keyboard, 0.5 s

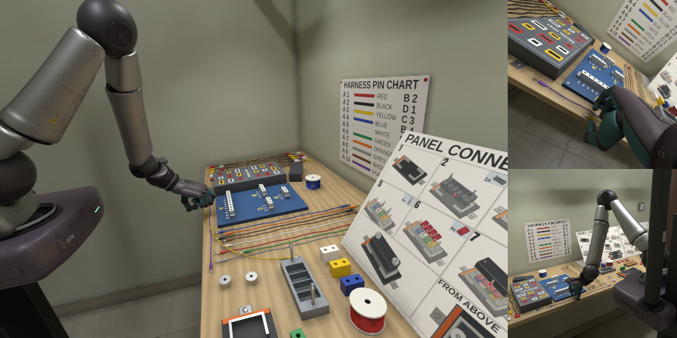R -223 386 700, 6 99 10, 98 -8 18, 11, tips 17 29 106, 18 67 108, 7 43 71, -10 40 62, -21 38 57. Base. Camera 405, -4 35 94, 99 12 0

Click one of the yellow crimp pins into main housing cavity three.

> a5 f11 w17 k8 e2 l12 z13 index 1 -1 0 ring 0 0 1
